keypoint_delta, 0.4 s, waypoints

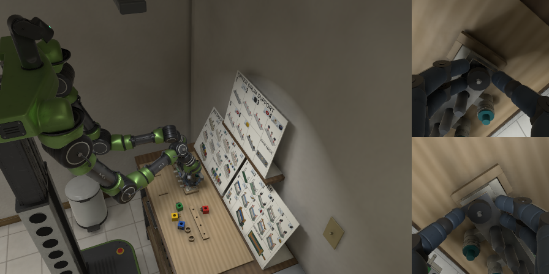R -28 1284 1142, -1 100 -1, -100 -1 9, 35, tips 0 -26 146, 12 24 147, -12 29 148. L -101 1282 1319, 0 100 -1, 62 1 78, 25, tips 0 21 145, 12 -20 146, -12 -21 146. Base. Camera 1353, 2 65 76, 100 -4 0

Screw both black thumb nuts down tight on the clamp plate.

R500500498487499531520500472t500504500i500496500m500492498 L501500499484499484517500518t500477490i500518494m500518494
